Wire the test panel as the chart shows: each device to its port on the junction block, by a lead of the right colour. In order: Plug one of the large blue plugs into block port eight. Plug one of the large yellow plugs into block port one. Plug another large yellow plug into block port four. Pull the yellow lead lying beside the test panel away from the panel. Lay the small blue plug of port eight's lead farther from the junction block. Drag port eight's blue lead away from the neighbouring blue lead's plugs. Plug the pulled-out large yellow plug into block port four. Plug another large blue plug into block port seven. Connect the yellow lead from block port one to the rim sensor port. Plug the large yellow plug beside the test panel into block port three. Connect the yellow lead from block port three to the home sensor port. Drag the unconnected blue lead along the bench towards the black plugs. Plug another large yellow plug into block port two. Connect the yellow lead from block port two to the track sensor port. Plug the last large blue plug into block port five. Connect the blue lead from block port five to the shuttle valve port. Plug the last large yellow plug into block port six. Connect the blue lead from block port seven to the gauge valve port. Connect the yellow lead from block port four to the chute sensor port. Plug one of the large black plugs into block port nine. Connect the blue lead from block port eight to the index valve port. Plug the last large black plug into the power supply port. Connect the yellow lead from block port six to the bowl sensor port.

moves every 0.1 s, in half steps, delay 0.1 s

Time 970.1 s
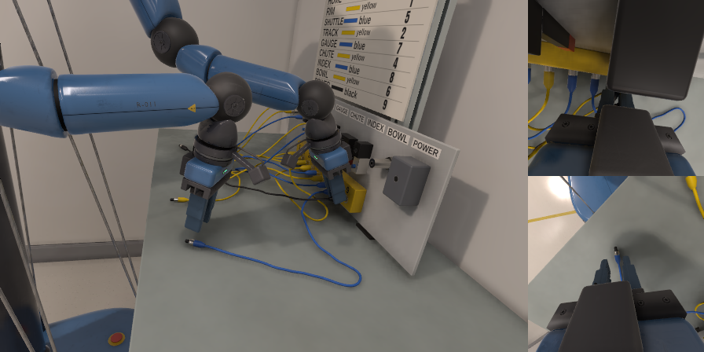C522 R478576379483598505526500597025e415516346 L550573416540591511526501403012e454502436

L500500500500500498500
L495500497
L493500497
hold
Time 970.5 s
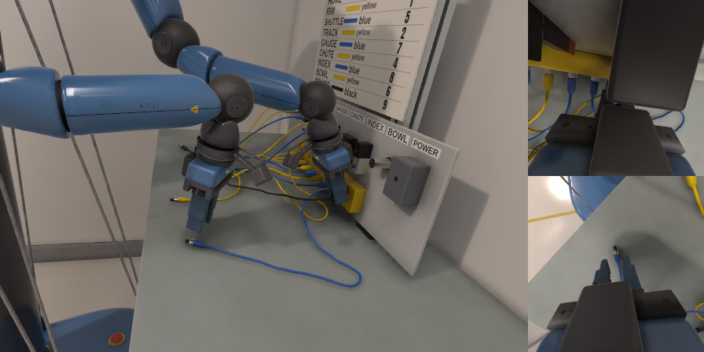C522 R479576380483598504526500597025e415516346 L551573416541591511526500404012e453503436

hold
hold
L495500497500500502513
hold
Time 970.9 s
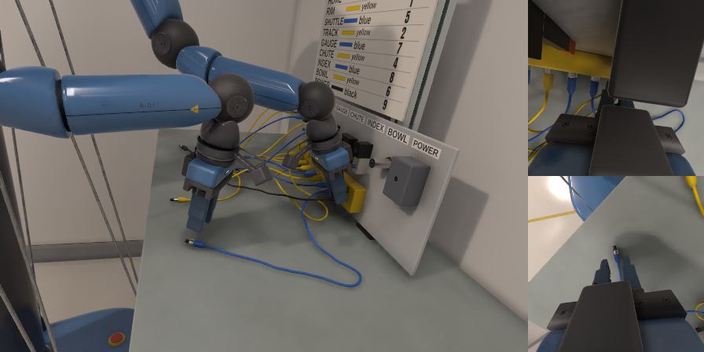C522 R479576380483598504526500597025e415516346 L551573416542590511526500403012e453503436

hold
L496498499
hold
hold
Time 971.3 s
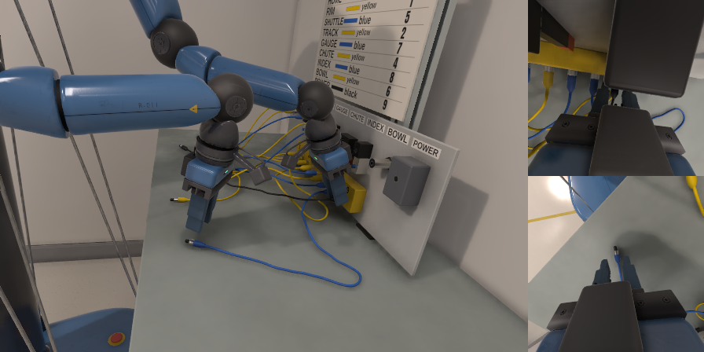C522 R479576379483598505526500597025e415516346 L550573416541591511526500403025e453503436

R500506502 L500498500
R502516501 L498494500
R502530501 L493482497
R502546500 L487462497
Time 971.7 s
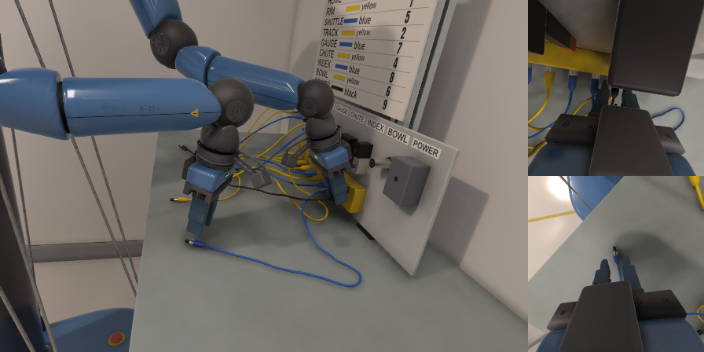C522 R479579380483598504526500597025e415516346 L550572416541591511526500403025e452503436

R500546500500498498500 L487440497
R500532500 L489424498
R500514500500500500474 L494410499500500500500
R500504500 L497404503
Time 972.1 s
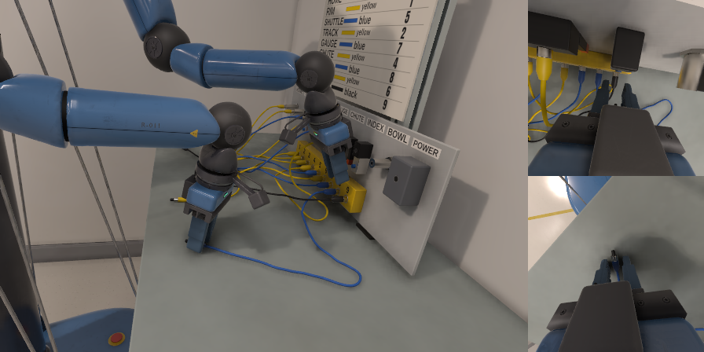C522 R479587380483599504525500597025e416516346 L548558415541590511526500403025e449505437

L495410515
L492422535
L487440558
L482462580
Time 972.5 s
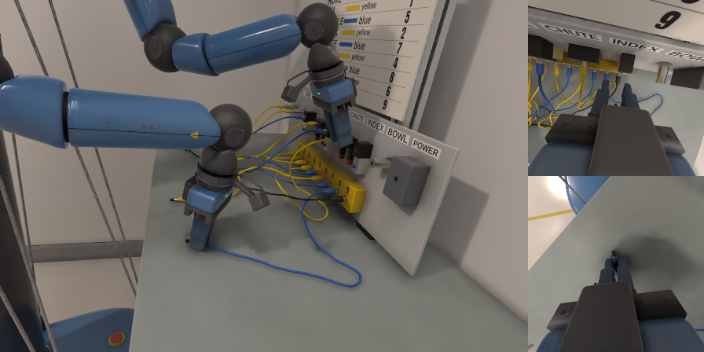C522 R479587380483598504525500597011e417516346 L546539420541590511526500403025e448506438

L476478592
L476490598
R500498500 L476494598
R500494500 L476494598
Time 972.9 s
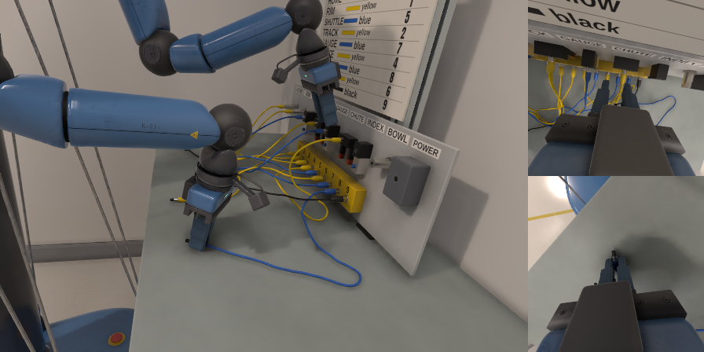C522 R479587380483598504525500597010e417516346 L541535441541591511526500403025e443509445

R500482500 L476492598
R500468500500502500500 L475492596
R505460503500510500500 L476492592
R509460504500520500500 L478494583
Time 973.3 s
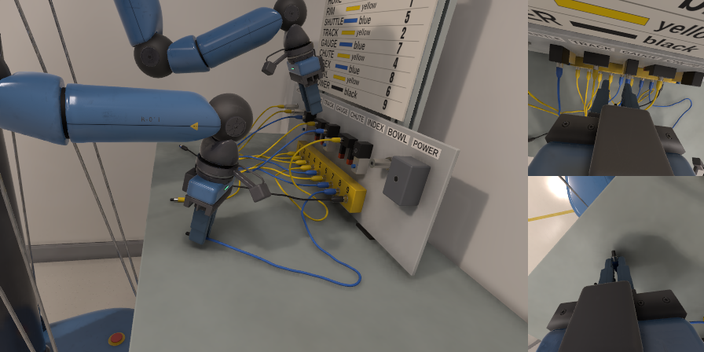C522 R479582380483599505527500596010e416516346 L535533462541591511526500403025e438511452

R514464507500528500500 L483496561
R516470509500532502500 L491498533
R519474510500536502500 L497500513
R523476509500538500500
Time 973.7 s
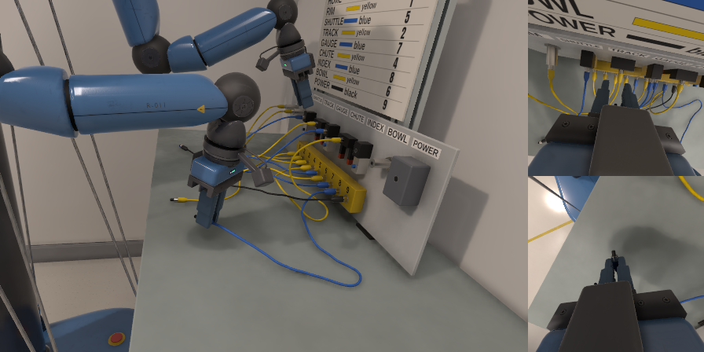C522 R482575382484598508547500588010e417516346 L532533473541591511526500403025e435512456

R527478512500536500500
R530478516500536500500
R533480517500536500500
R535480519500536500500
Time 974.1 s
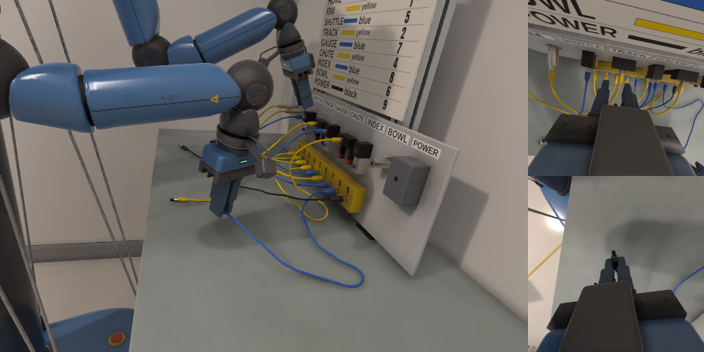C522 R489570385487598512570500571010e421515348 L532533473541591511526500403025e435512456

R535480519500538500500
R537480518502538500500
R537482518502536500500
R537480518500536500500
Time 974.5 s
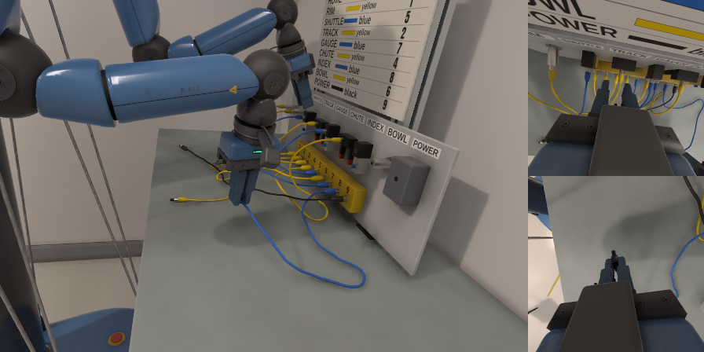C522 R497566389491598516587500549010e427514350 L532533473541591511526500403025e435512456

R535480519500536500500
R535480519500538500500
R537482518500538500500
R537480518500536500500
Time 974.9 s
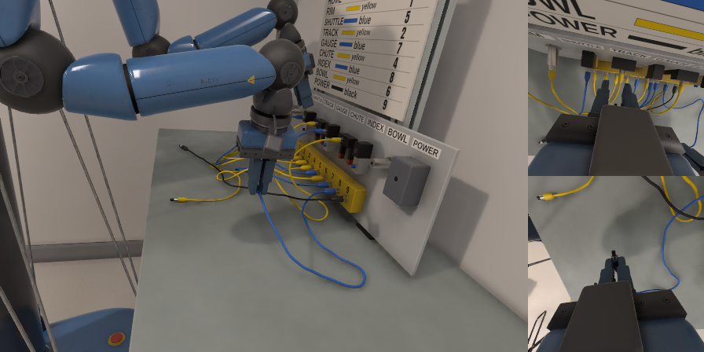C522 R506561393496598518598500518010e434512353 L532533473541591511526500403025e435512456

R537480518500536498500
R537482518500536498500
R537480518502536500500
R537480516502536500500
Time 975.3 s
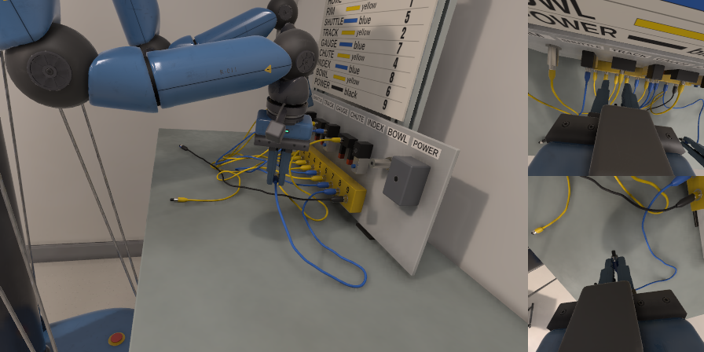C522 R514557397502598518600500491010e440510356 L532533473541591511526500403025e435512456

R539480518500538500500
R537482518500538500500
R537482516500536500500
R537480516500536498500
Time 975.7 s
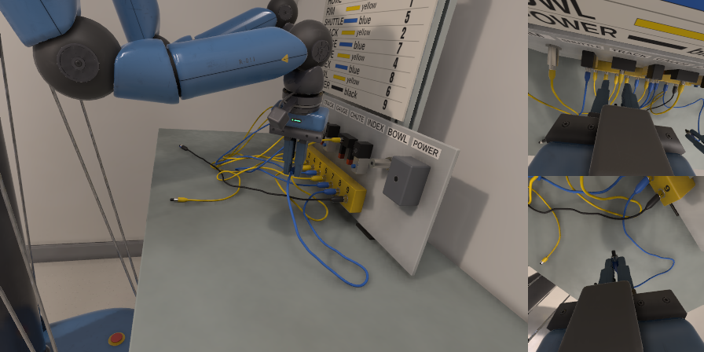C522 R521554401506598518594500466010e444508358 L532533473541591511526500403025e435512456

R535480517500536498500
R535482517500536500500
R535482517502538500500
R533482517502538500500
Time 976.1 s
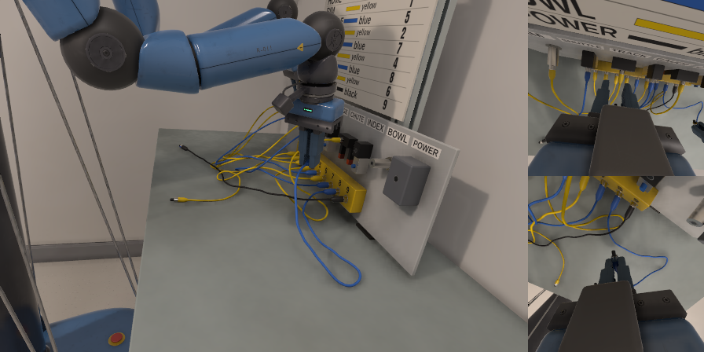C522 R530549405512598515579500438010e452504363 L532533473541591511526500403025e435512456

R531482517500536500500
R531482517500536500500
R524486517500536500500
R518488516500536500500
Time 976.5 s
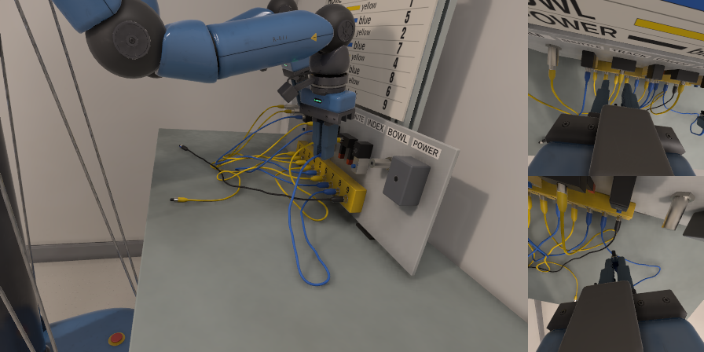C522 R536546409515598512561500421010e456501366 L532533473541591511526500403025e435512456

R512488516500536498500
R508490515500538500500
R508494515500534500500
R511500514500526500500
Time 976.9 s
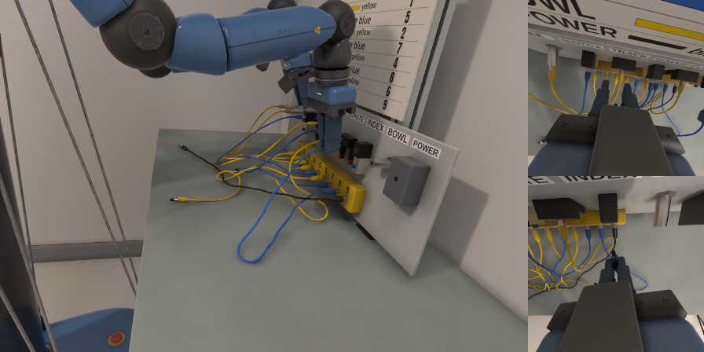C522 R539544412518598507536500407010e459498370 L532533473541591511526500403025e435512456

R519502512500518500500
R525504509
R524504507500502500500
R522500505
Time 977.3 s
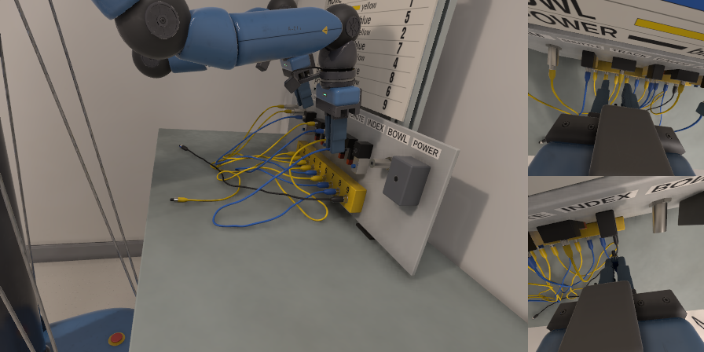C522 R543545415518598505526500403010e462494373 L532533473541591511526500403025e435512456

R520498506
R517500504
R515498503
R511498504
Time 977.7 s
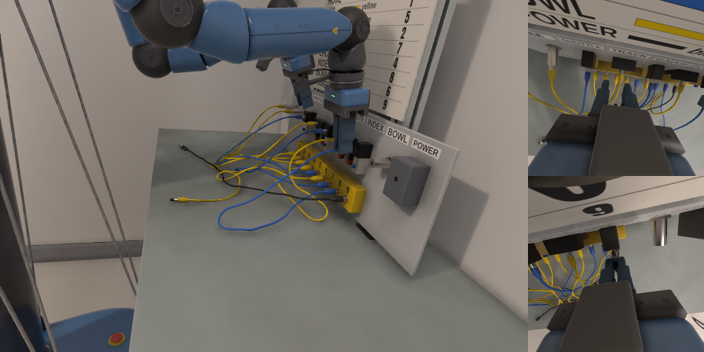C522 R547545416518598505526500403010e466491374 L532533473541591511526500403025e435512456

R509498502
R506498501
hold
hold
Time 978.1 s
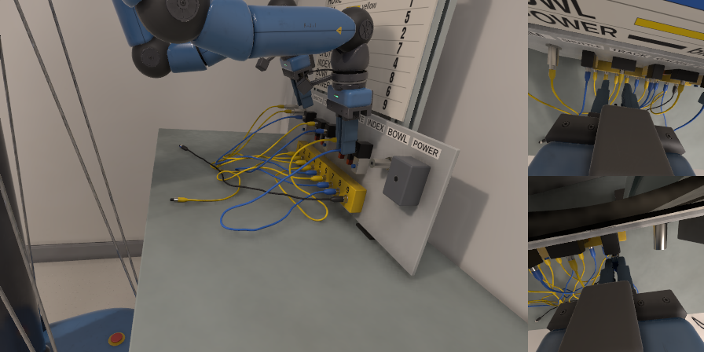C522 R548545416518598505526500403010e468489375 L532533473541591511526500403025e435512456

hold
hold
hold
L502500501
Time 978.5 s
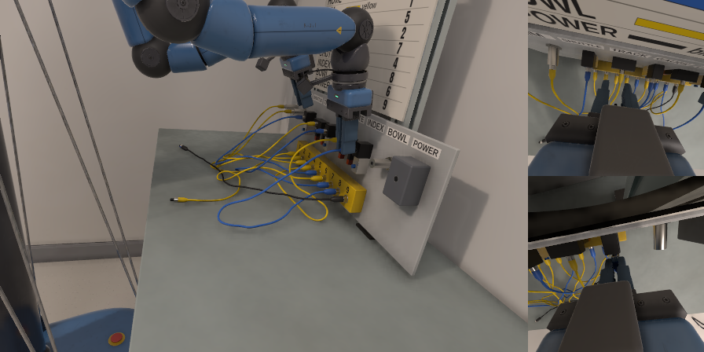C522 R548545416518598505526500403010e468489375 L532533473541591511526500403025e435512456

hold
hold
hold
hold
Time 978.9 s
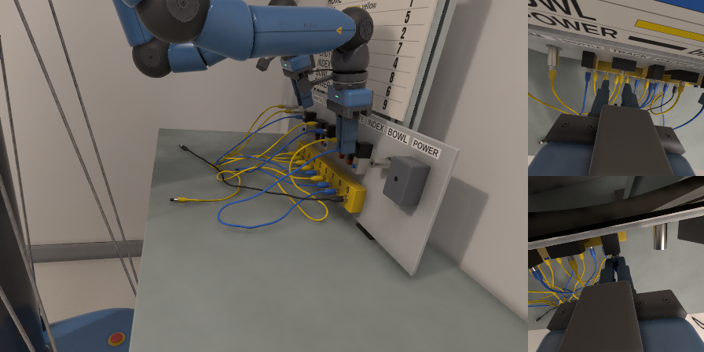C522 R548545416518598505526500403010e468489375 L532533473541591511526500403025e436512456

hold
hold
hold
R509498502
R513500503
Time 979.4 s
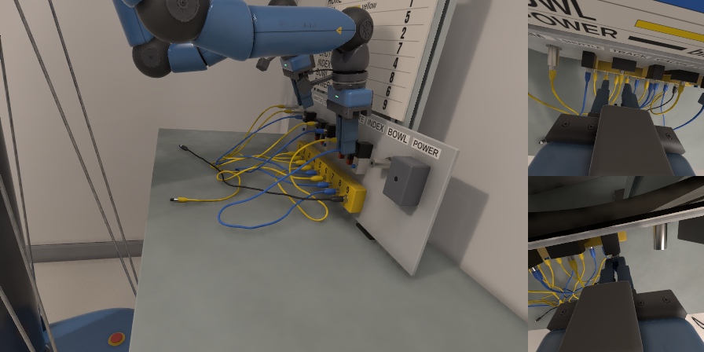C522 R549545416517598505526500403010e468488375 L532533473541591511526500403025e436512456

R519500504
R522500505
R517500504
R509500502501500496500
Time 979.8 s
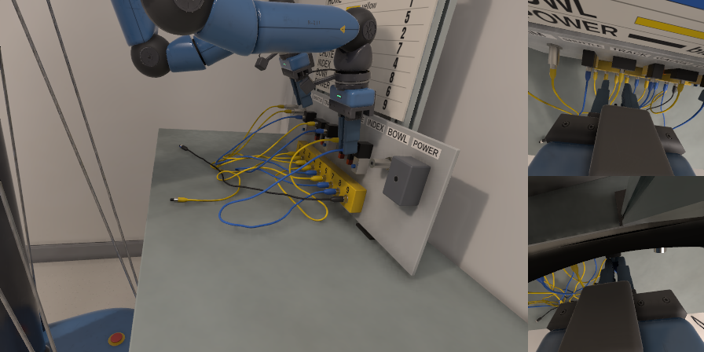C522 R550545417517598504526500403010e470486376 L531532473541590511526500403025e435512456

R500500498
R495500497
hold
L498498499
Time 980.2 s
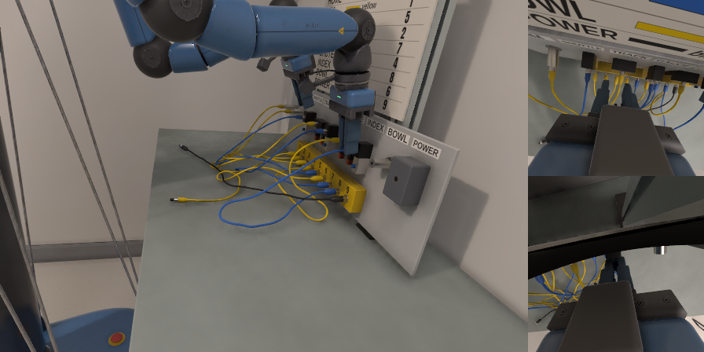C522 R550545417519598505526500403010e469488375 L532533474541591511526500403025e436512456

hold
hold
R495500497500500502513
hold
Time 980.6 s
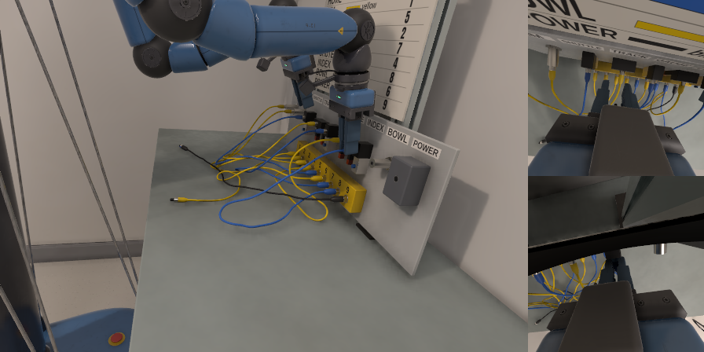C522 R550545417519598505526500403010e468488375 L532533473541591511526500403025e436512456

hold
hold
R496498499
R498498500
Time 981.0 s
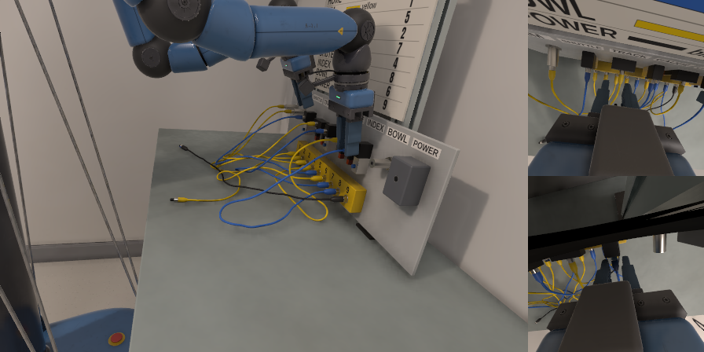C522 R549545416518598505526500403023e468489375 L532533473541591511526500403025e436512456

hold
R500496500 L497500503500498500500
R496490499 L489500507500494500500
R487474497 L471502517499486502500
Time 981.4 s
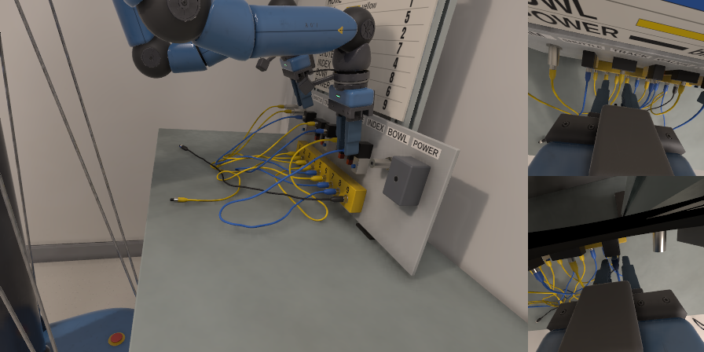C522 R549545416518598505526500403023e468489375 L531533474541591512527500404025e435512456

R476458495500502500500 L453502525499476502500
R459446491500506500500 L440502532499470502500
R443444484498510500500 L433502538499466504500
R439450483498510500500 L429504541497464505500
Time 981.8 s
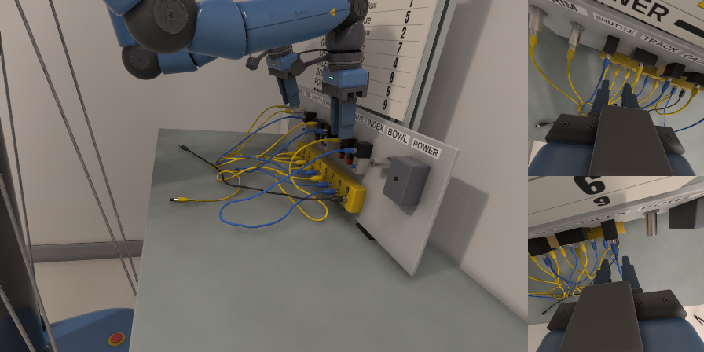C522 R543535414519598505523500403023e464493374 L521534480536591518545500411025e429514455

R443460484500510500500 L429504541497462503500
R461474491500508500500 L431504539497462503500
R481488496 L431504539497464505500
R494496499 L431506539497464505500
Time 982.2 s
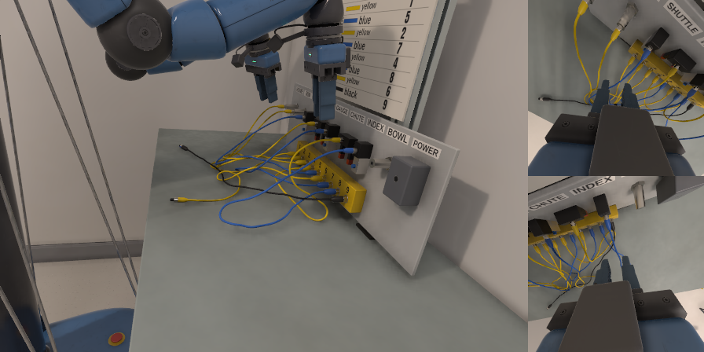C522 R532527412520598504517500401023e457499371 L505534488528593524568499427025e420515455

L431506539497462505500
L429504539497462503500
L429504539497464503500
L429504537497464503500
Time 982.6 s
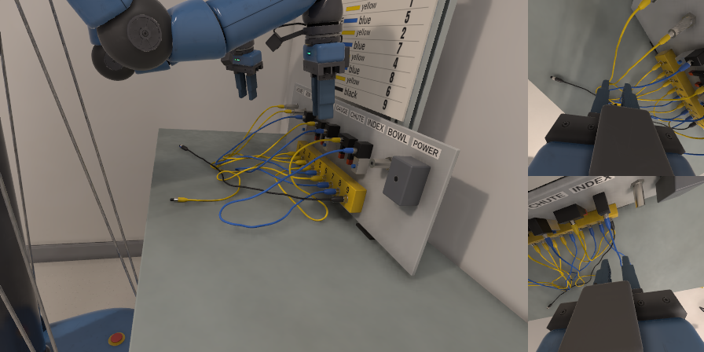C522 R532527412519598503517500401023e457499371 L489536497518594528586498449025e413516453

L430504537497464503500
L430506537497464503500
L430506537496464501500
L430508537496462501500
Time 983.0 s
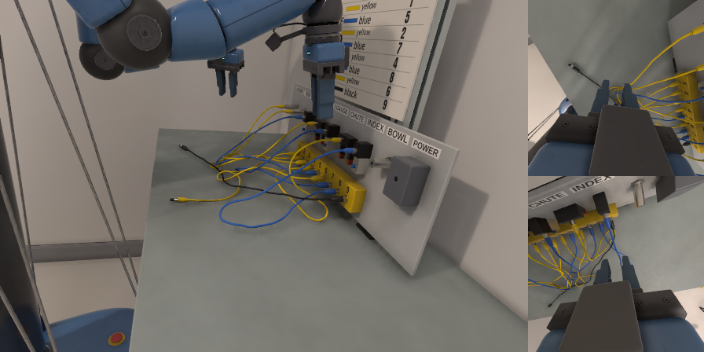C522 R532527412519598503517500401023e457499371 L472537506508596528597498478025e406516450

L432508536497462503500
L432512536497464503500
L432516536496464501500
L432520534496464501500
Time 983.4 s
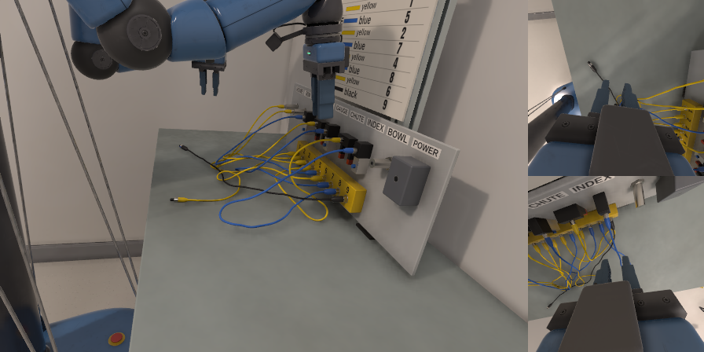C522 R532527412519598503517500401023e457499371 L459539513501596527600499502025e405516448

L434524534496464501500
L436532535496464501500
L436542535496464499500
L436550535496464499500
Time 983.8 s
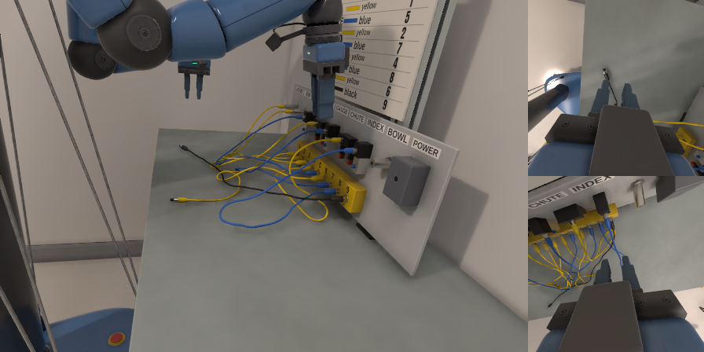C522 R532527412519598503517500401023e457499371 L442547521494597521594499533025e405515445

L436554533496462501500
L436554535496464501500
L438556535498466499500
L446552531498468499500
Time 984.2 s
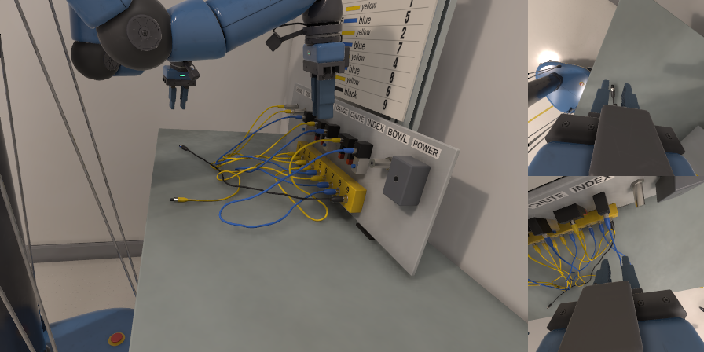C522 R532527412519598503517500401023e457499371 L430558528490598516584500555025e406516445

L454544525498472499500
L471528517500482500500
L486514509500492500500
R500500498
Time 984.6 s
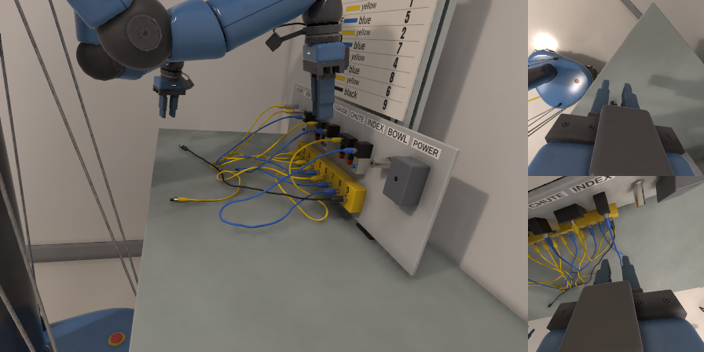C522 R532527412519598503517500401023e457499371 L421566532488599513572500569025e408516447

hold
hold
hold
B500499500
B503490500
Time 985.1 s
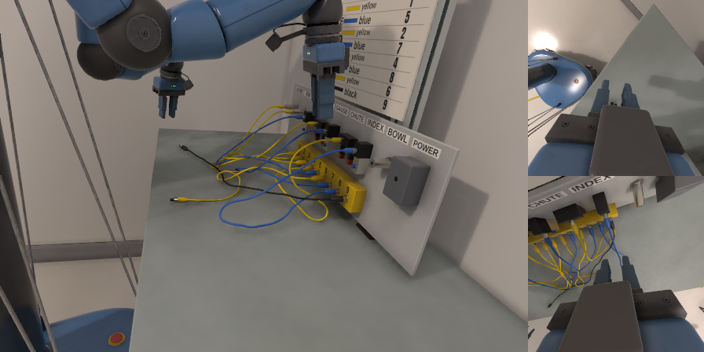C522 R532527411519598503517500401023e457499371 L421566532488599513572500569025e408516448

B507476500
L501496494 B510462500
B512456499
B512458499
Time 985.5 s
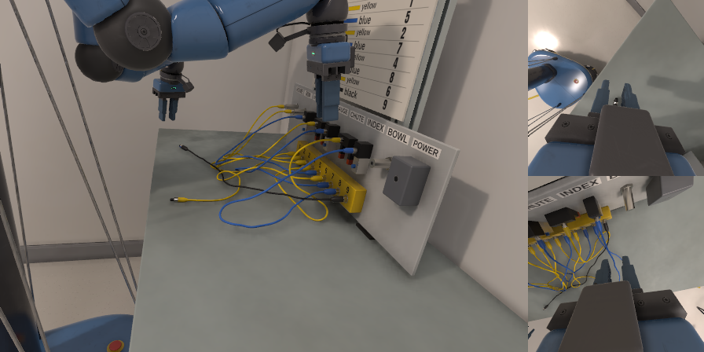C522 R535527401519598502517499401023e461499357 L424567522488599512572500569025e412516433

B509469500
B504485500
hold
hold
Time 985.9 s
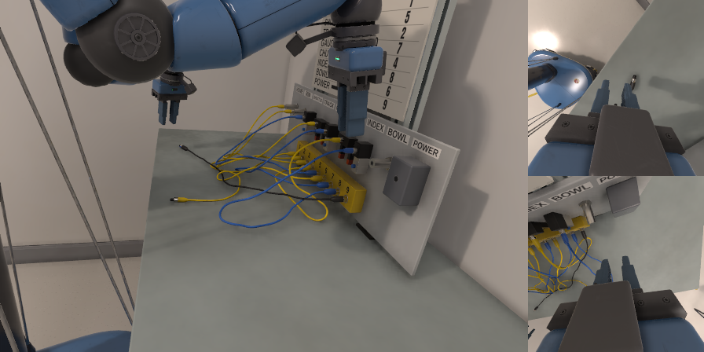C522 R540528385519598504517501401023e464499348 L429565507488598514573499569025e415516424

hold
hold
hold
hold
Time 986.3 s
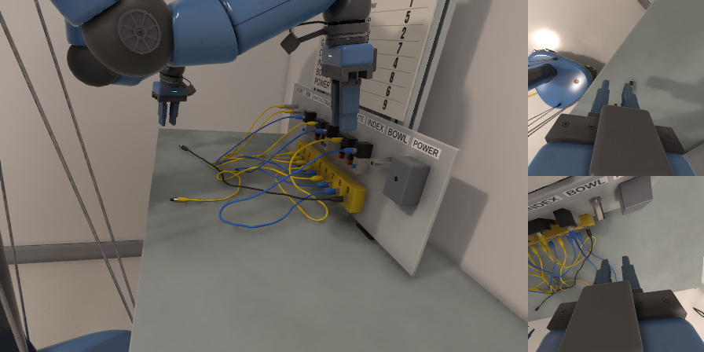C522 R538527391519598503517499401023e463499349 L427567511488599512572500569025e415516426

hold
hold
hold
R494498499 L503500505 B500500500
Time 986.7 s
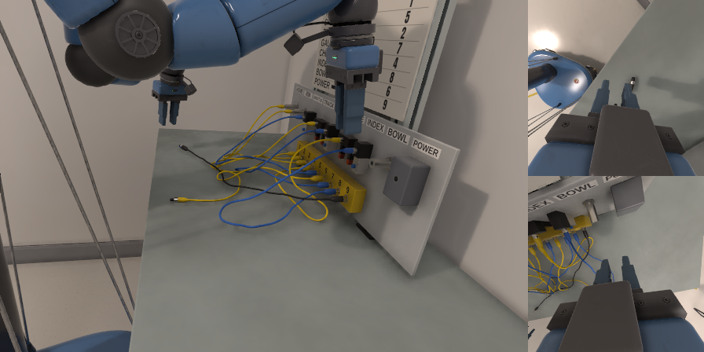C522 R539527388519598503517500401023e463499348 L428566509488598513573500569025e415516425

R487500489 L511494502
R467502471503502495500 L526486504
R443502458502502491500 L540484513
R425504450502502489500 L545496518
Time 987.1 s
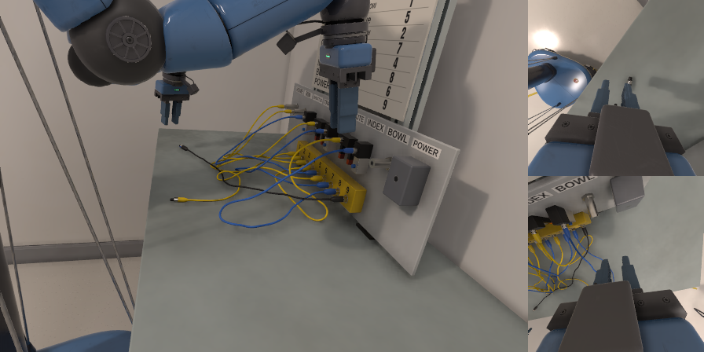C522 R535527386521598504516500401023e460502346 L431565511488598513573500569025e415516427

R414506448501502487500 L543512519500498500500
R410506447501502487500 L532530513
R409504443502504489500 L520542506
R410500441502504491500 L510542500
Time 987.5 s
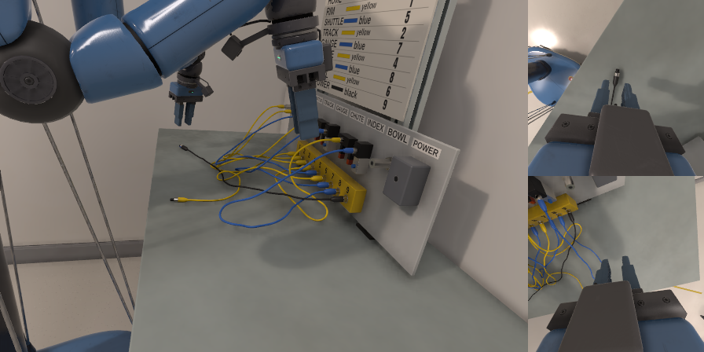C522 R515528373531595505514501401023e435514332 L440569515488598513572500569025e418516433

R412498440500504492500 L506534499
R417496445499504494500 L502522500
R428494455499502496500 L500512500
R450494471500502498500 L499506502
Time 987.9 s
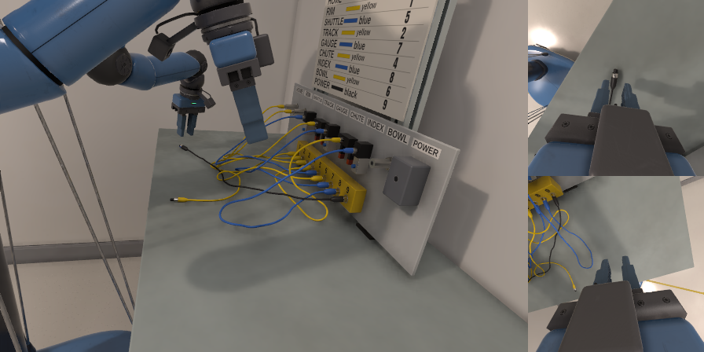C522 R499528361536593505512501401023e420516323 L441575514488598513572500569025e418516433

R474498485500502498500
R493500496
L502500500
R502500500
